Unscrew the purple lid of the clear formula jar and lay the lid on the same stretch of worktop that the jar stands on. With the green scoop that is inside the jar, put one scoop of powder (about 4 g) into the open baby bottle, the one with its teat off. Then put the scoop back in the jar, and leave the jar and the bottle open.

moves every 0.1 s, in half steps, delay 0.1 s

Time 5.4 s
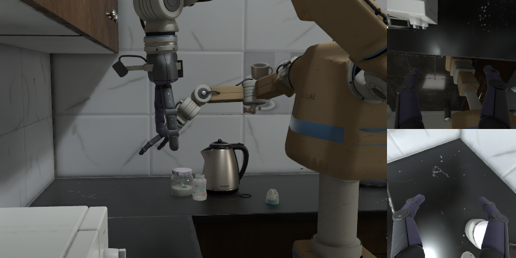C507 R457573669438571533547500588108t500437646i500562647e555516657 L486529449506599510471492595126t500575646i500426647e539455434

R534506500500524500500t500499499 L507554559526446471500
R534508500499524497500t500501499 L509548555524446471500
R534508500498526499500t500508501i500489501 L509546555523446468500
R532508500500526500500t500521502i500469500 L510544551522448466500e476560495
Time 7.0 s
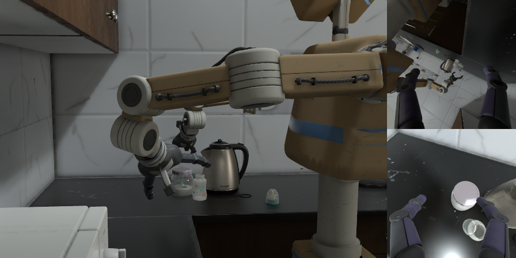C507 R481582671470572563591501542104t500440646i500560647e545515652 L490559489529552580415552497126t500575646i500426647e525503428

L506502507504492491500
hold
hold
hold
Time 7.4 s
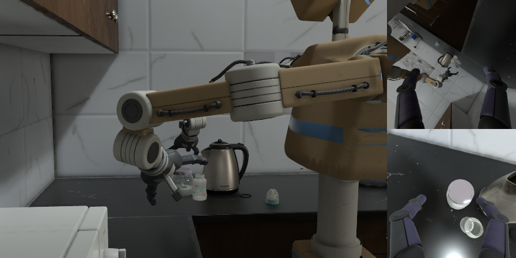C507 R483582672474572565593500537104t500440646i500560647e542510652 L490560492528547584421561492126t500575646i500426647e525507428

R503496499
R503496499500502500500 L508496497
L510494497
R503496497500500500500 L510494497
hold
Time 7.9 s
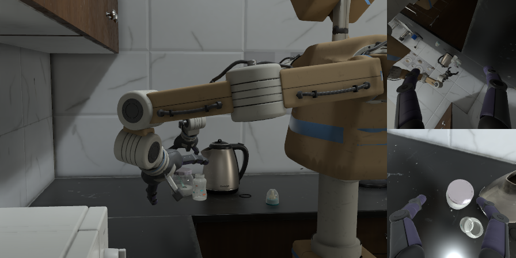C507 R483582672475572565593500536104t500440646i500560647e542511652 L490560491528547584421561492126t500575646i500426647e526507427

hold
R517522513t500501500i500499500 L508506512504486478500e501522503
R528550528 L508514524511472455500e505546504
R526560538 L508520529513466445500e509560504
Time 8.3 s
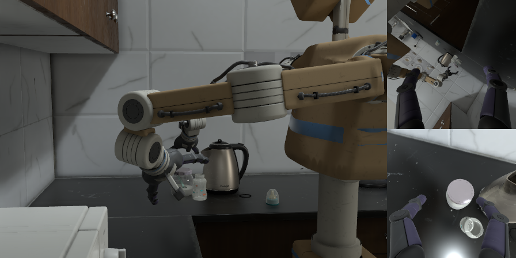C507 R484584673475572565593500537103t500440646i500560647e543511652 L490560492527544585425565490126t500575646i500426647e526508427

R515554538 L506518528513468445500e514558503
R504548534 L505518526513468443500
R496538528 L504518523514468441500
R492528521 L503518520513470443500e521560508
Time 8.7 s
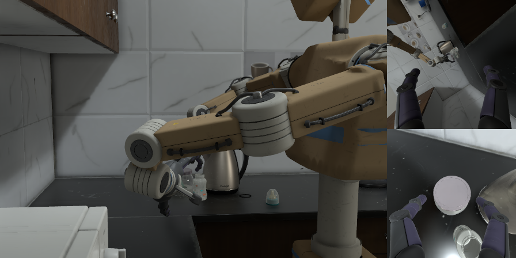C507 R487597681476572565593499536102t500440646i500559647e547514654 L490564499521527594461590483126t500575646i500426647e529521426

R494518515 L502516518514474447500e521552506
R499508508 L503508510509484465500
hold
L504496500
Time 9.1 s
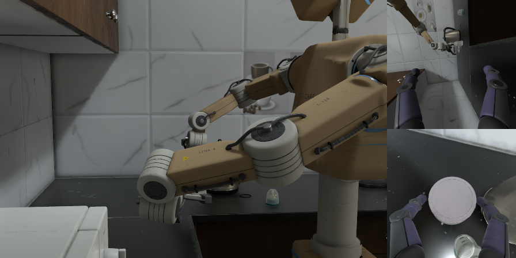C507 R486602685475572565593500536102t500440646i500559647e546516653 L490567503511513599498599487126t500575646i500426647e533531427

hold
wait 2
R503494497
R506492496
hold
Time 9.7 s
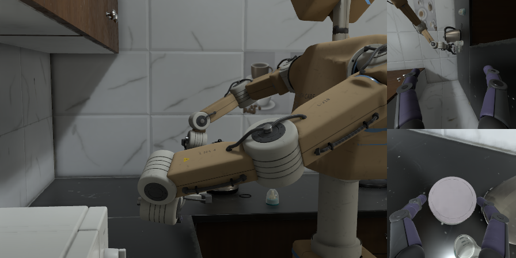C507 R486602684475572565593500537102t500440646i500559647e546516653 L490567503511513599499599487126t500575646i500426647e533532427

hold
R503494499
hold
Rt500505500i500495500
hold
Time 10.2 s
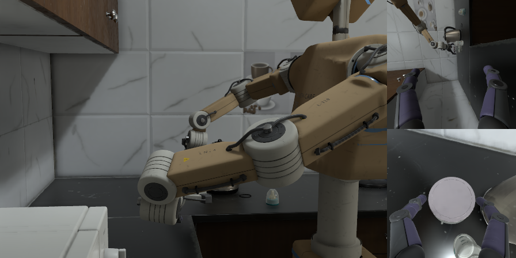C507 R486601684475572565593500537102t500440646i500559647e547515653 L490567503511513599498599487126t500575646i500426647e533531427

Ri500495500
Rt500502500i500495500
Ri500495500
Rt500502500i500495500
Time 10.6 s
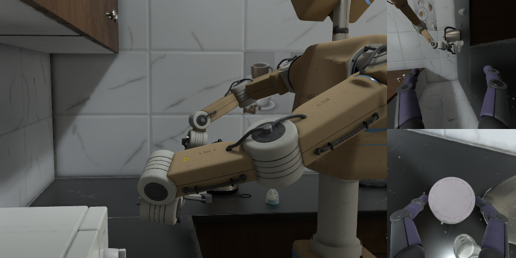C507 R486601684475572565593500537090t500446646i500553646e547515653 L490567503511513599498599487126t500575646i500426647e533531427

Rt500503500i500495500
Rt500504500i500495500
Rt500504500i500495500
Rt500504500i500495500
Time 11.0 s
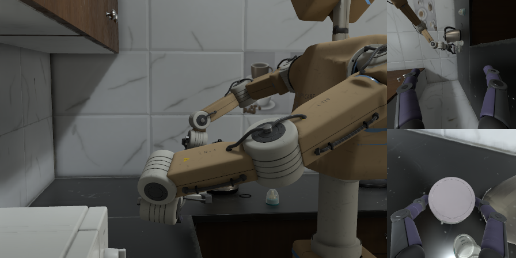C507 R486601684475572565593500537082t500449646i500547646e547515653 L490567503511513599498599487126t500575646i500426647e533531427

Ri500500501
Rt500503500i500501500
Rt500505501i500489500
Rt500518499i500470495
Rt500530495i500454487
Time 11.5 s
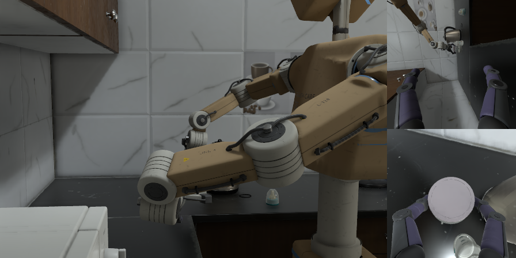C507 R486601684475572565593500537076t500453646i500545647e547515653 L490567503511513599498599487126t500575646i500426647e533531427

Rt500533493i500452484
Rt500536492i500451483
Ri500451483
hold
Ri500450483
hold
R503494499 L504498500502496494500t500495500i500505500
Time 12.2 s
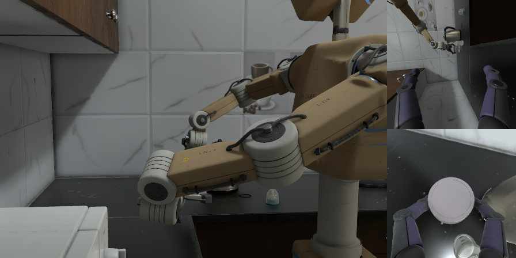C507 R486601684475572565593500537071t500455646i500543646e547515653 L490567503511513599498599487126t500575646i500426647e533531427

R501484498 L504506506508488473500t500491503i500514504
R499466497 L504516512512480451500t500496500i500504500e523546507
R488444493 L502520516516476442500t500490502i500515503e532556510
R477426487 L501520513519476441500t500479503i500532503e535556514
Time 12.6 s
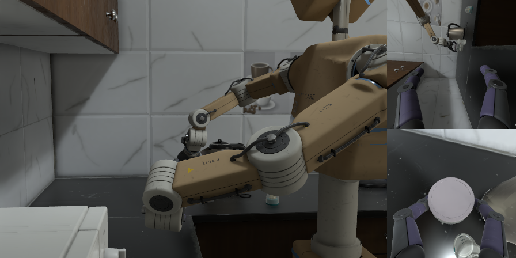C507 R485597684475572565593500537071t500455646i500543646e547513654 L489570505503505600523597494116t500568647i500435648e538540428

R469420480500494500500 L500518511519478441500t500498501i500505501
R466420472500486500500 L498520510520478441500t500510497i500485496
R463424462500476500500 L498522510520476441500t500515496
R460432453502468501500 L501524509522478442500
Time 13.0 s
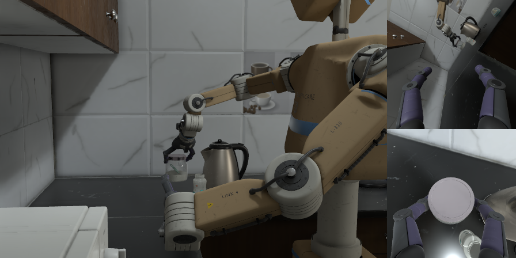C507 R479583681471572563591500541071t500455646i500543646e546509654 L488573507489495599557582510100t500562649i500445650e544548431

R461442440502464501500 L502524505522478442500
R458452430500462500500 L500524504524480443500t500501500
R457466417500462500500 L499526504527480442500
R456478408500464500500 L499526502529478442500
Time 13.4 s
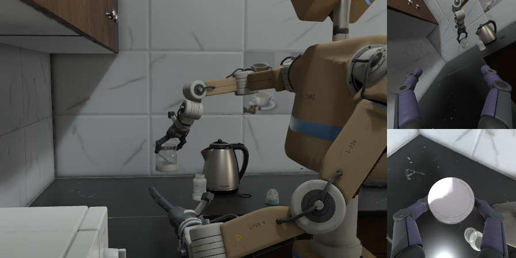C507 R470572669457572554578500563071t500455646i500543646e547506655 L487579509471488595582548531121t500570646i500431647e555559436

R457486400500466500500 L502528501528478444500
R458490398499466502500 L503526499526480448500
R461492401499466502500 L503514499518488470500
R461494401500466500500
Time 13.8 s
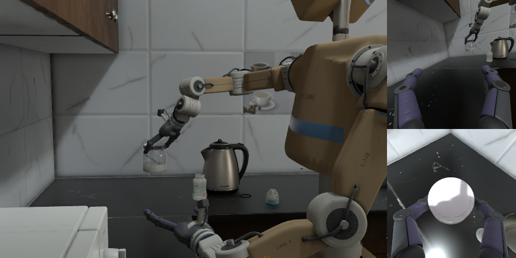C507 R460569649444572542560500580071t500455646i500543646e541507652 L486585509452486587587505549122t500570646i500431647e566566444

R459494401500468500500e463500475
R460494399500468500500 L503496499500500500500
R464492398500466500500
R472494399499466502500
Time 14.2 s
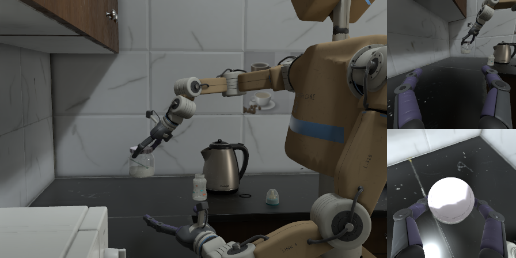C507 R450569628436572528539499592071t500455646i500543646e534507646 L486586509450486585586500551122t500570646i500431647e568567445

R488494397497464501500
R504496394498464499500
R523496395500464500500
R533498397499464502500
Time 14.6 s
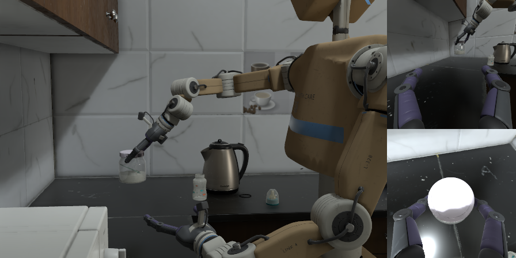C507 R447569607432572510515500599071t500455646i500543646e529508642 L486586509450486585586500551122t500570646i500431647e568567445

R539498399499464502500
R541498398500466500500
R541498398500466500500
R539498399498466499500
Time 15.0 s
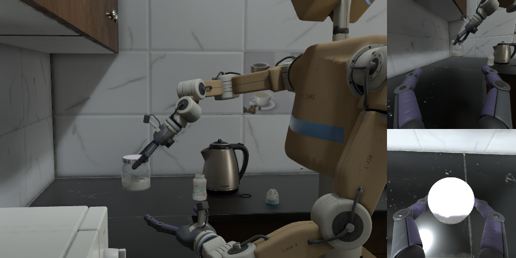C507 R454569585431572493489500599071t500455646i500543646e527510639 L486586509450486585586500551122t500570646i500431647e568567445

R539498399498464499500 L503498497
R541498400500464500500
R541498398500466500500e474502462
R541498400500466500500 L503496499
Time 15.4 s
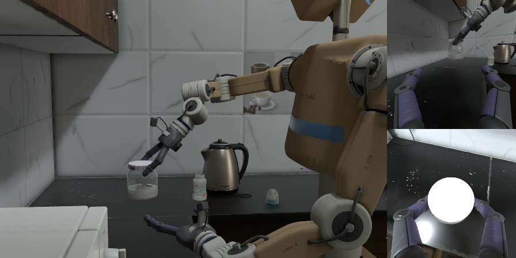C507 R461570563435572475465500594071t500455646i500543646e523512633 L486586509450486585586500551122t500570646i500431647e568567445

R540496397500464500500
R539498399500464500500
R539498399500466500500
R536498411500470500500
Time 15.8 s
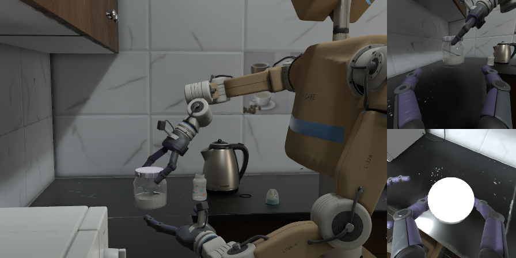C507 R469570542443572460442500582071t500455646i500543646e517513624 L486586509450486585586500551122t500570646i500431647e568567445

R524496443498480499500
R510496480
hold
hold
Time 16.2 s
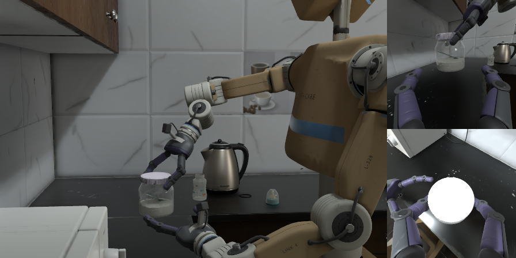C507 R474570529450572452431500573071t500455646i500543646e514514618 L486586509450486585586500551122t500570646i500431647e568567445

hold
hold
R504498501 L500496500
hold
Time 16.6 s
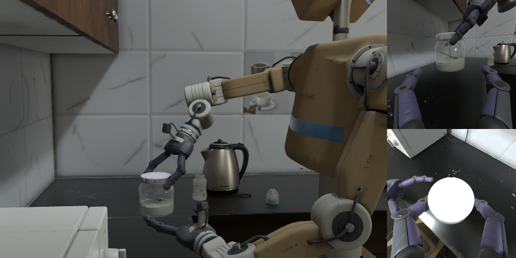C507 R474570529450572452431500573071t500455646i500543646e515514618 L486586509450486585586500551122t500570646i500431647e568567445

hold
R502496501 L500496506
L481492538
L463488569
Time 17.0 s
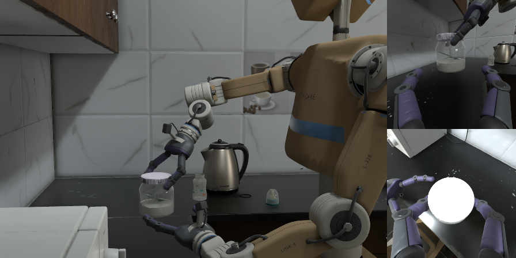C507 R474570529450572452431500573071t500455646i500543646e515514618 L485586510450486585586500551122t500570646i500431647e567567446

L456486580
L459486574
L463486567
L467488558
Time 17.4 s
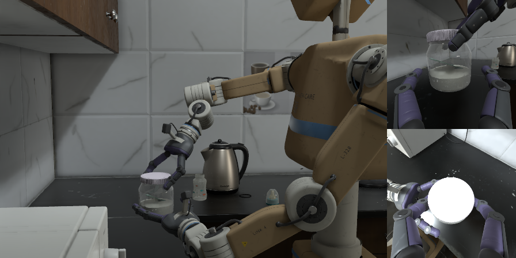C507 R474570530450572452431500573071t500455646i500543646e515514618 L476583526450485585586500551122t500570646i500431647e556561454

L473488548
L481490533
hold
L501496503
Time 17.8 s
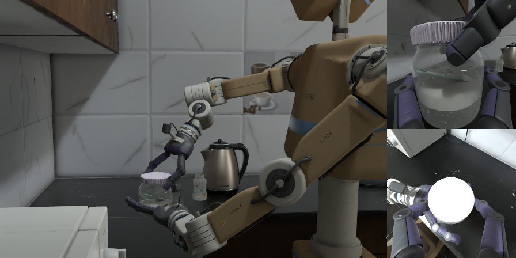C507 R474570530450572452431500573071t500455646i500543646e515514618 L470582536450485585586500551122t500570646i500431647e545552461

hold
hold
hold
L504494500
Lt500494500i500505500
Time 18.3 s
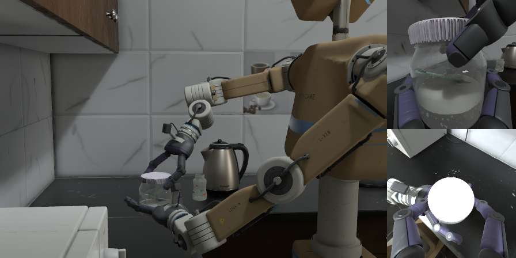C507 R474570530450572452431500573071t500455646i500543646e515514618 L470582536450486585586500551122t500570646i500431647e544551462

hold
Li500505500
Lt500498500i500505500
Li500505500
Lt500498500i500505500
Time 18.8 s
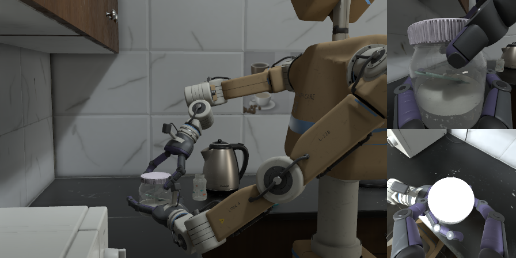C507 R474570530450572452431500573071t500455646i500543646e515514618 L470582536450486585586500551107t500563646i500439647e544551462

Lt500497500i500505500
Lt500497500i500505500
Lt500497500i500505500
Lt500497499i500505500
Lt500497499i500505500
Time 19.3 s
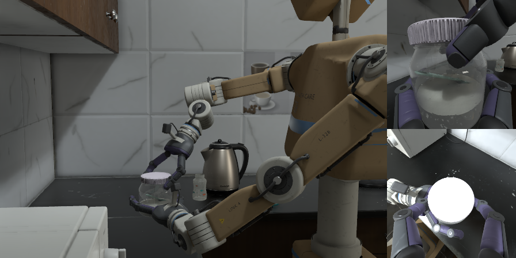C507 R474570530450572452431500573071t500455646i500543646e515514618 L470582536450486585586500551095t500558646i500446647e544551462

Lt500497500i500505500
Lt500496500i500505500
Lt500496500i500505500
Lt500496500i500505500
Lt500496500i500505500
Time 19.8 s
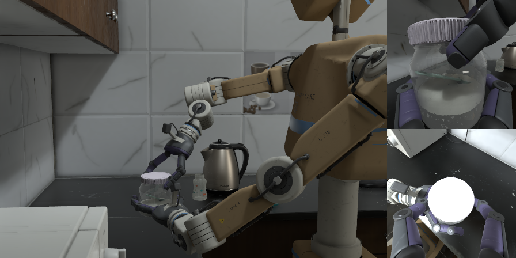C507 R474570530450572452431500573071t500455646i500543646e515514618 L470582536450486585586500551084t500553646i500453646e544551462

Lt500496500i500505500
Lt500496500i500500501
Lt500496500i500499500
Lt500496500i500498500
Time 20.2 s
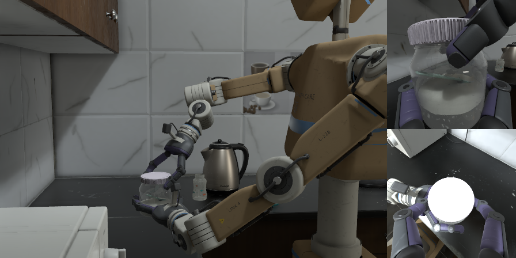C507 R474570530450572452431500573071t500455646i500543646e515514618 L470582536450486585586500551076t500549646i500456647e544551462

Lt500496500
Lt500496500
Lt500495500i500511499
Lt500483498i500530495
Lt500471494i500545487
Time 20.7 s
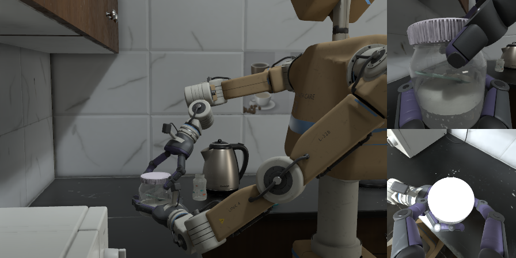C507 R474570530450572452431500573071t500455646i500543646e515514618 L470582536450486585586500551068t500544646i500459646e544551462

Lt500468493i500541487
hold
Lt500472494
Lt500472494
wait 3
L506494496
L508492495
L509492493
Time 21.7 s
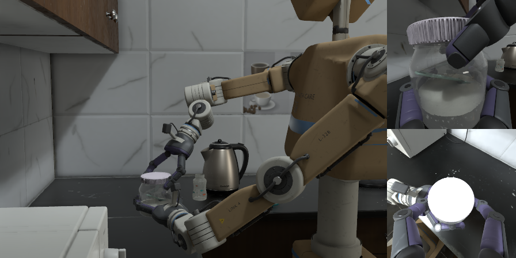C507 R474570530450572452431501573071t500455646i500543646e515514618 L470582536450486585586500551060t500540645i500464645e544551462

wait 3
Rt500521497i500468494
Rt500504500i500494500
Rt500498500i500502500
Rt500497500i500504500
Rt500494500i500509500
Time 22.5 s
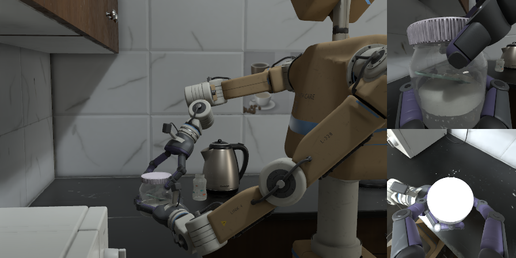C507 R474570530450572452431501573076t500451646i500544647e515514618 L470582536450486585586500551060t500540645i500464645e545552461

Rt500491500i500512500
R503498499t500492500i500509500
Rt500497500
Rt500501501i500501500
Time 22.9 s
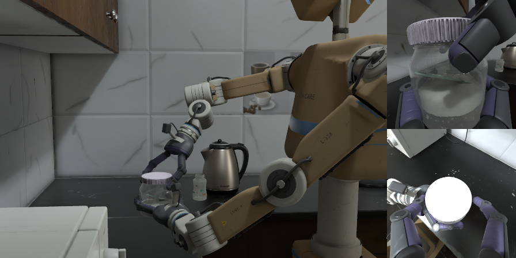C507 R474570530450572452431500573097t500442646i500555647e515514618 L470582535450486585586500551060t500540645i500464645e545552461

hold
Rt500502500
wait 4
R503496497
hold
hold
R504480491518498481500
R504464489538498463500
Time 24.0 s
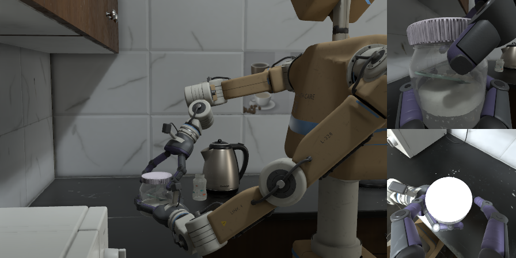C507 R474571530451573453431501572094t500445646i500555647e515514618 L470582536450486585586500551060t500540645i500464645e545552461

R502460488548500452500e464378364
R504464491552502447500e484370348
R502472494545502455500e503402353
R503484497534502466500e518440365
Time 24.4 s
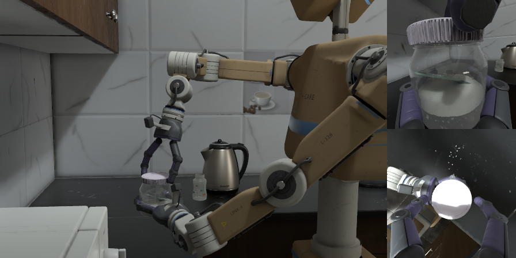C507 R474564528480596480431500572094t500445646i500555647e508493594 L470582535450485585586500551060t500540645i500464645e545552461

R504494501530502471500e530466361
R500492500525510475500
R500490496512548485500e532498405
R503492497503586497500e517490462
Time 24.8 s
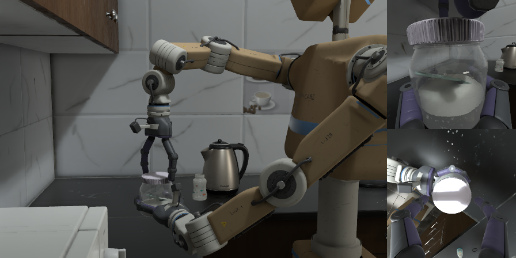C507 R475563528500600499435501576094t500445646i500555647e513485567 L470582535450485585586500551060t500540645i500464645e545552461

R505496504502606501500e507484494
R504498506500606500500e503492499
R505498504500608500500e503492499
R504498501500608500500
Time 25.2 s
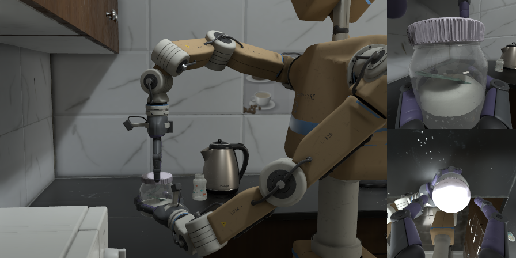C507 R474563528500600500504500600094t500445646i500555647e515482563 L470582535450485585586500551060t500540645i500464645e545552461

R504498501500608500500e501502496
R506500502500606500500e501502496
R506498502500606500500e501502498
R506498502500608500500e501504496
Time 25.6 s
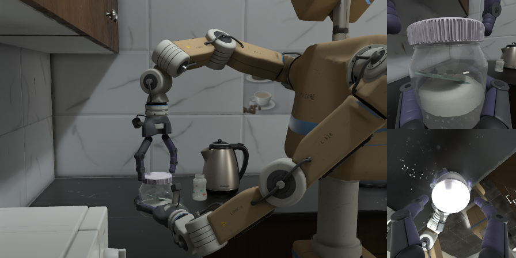C507 R474563528500600500572500569094t500445646i500555647e515481563 L470582535450486585586500551060t500540645i500464645e545552461

R505498504500610500500e501502498
R506498502500610500500
R506496502500606500500e500506494
R506498502500608500500e501504492
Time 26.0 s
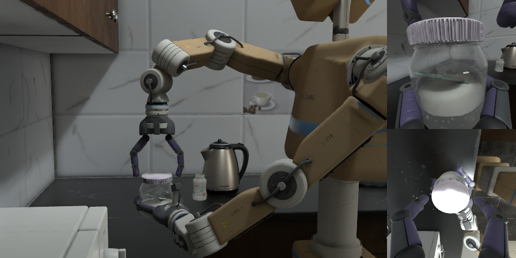C507 R474563528500600500600500497094t500445646i500555647e515481564 L470582535450485585586500551060t500540645i500464645e545553461

R506498502500606500500e502500494
R506498502500608500500
R506498502500606500500e502502494
R506498502500608500500e502500494
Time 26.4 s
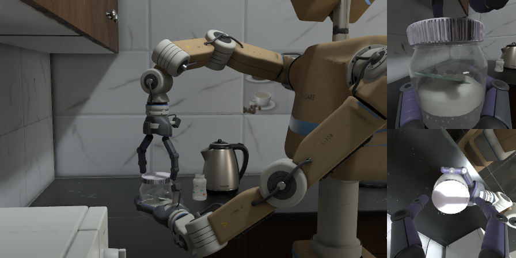C507 R474563528500600500569500428094t500445646i500555647e515481564 L470582535450485585586500551060t500540645i500464645e545552461

R506498502500606500500e501500496
R504498501500608500500
R503498503500608500500e500508494
R506498502500608500500e501502496
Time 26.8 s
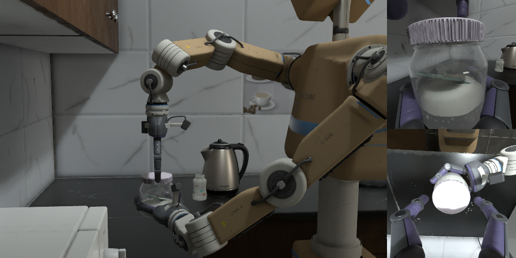C507 R474563528500600500499500400094t500445646i500555647e515481563 L470582535450486585586500551060t500540645i500464645e545552461

R506496502500606500500e501502496
R506498502500610500500e501504496
R506506502500610500500 Li500538489
R505512504500606500500e497516497
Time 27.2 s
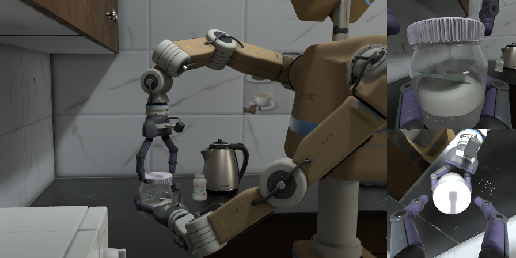C507 R474563528500600500430500429094t500445646i500555647e515481563 L470582535450485585586500551060t500540645i500464645e545552461

R504516501500608500500e496518499
R504516501499598502500e497518497
R506512502499560502500e497518497
R505506504500524500500e500512496
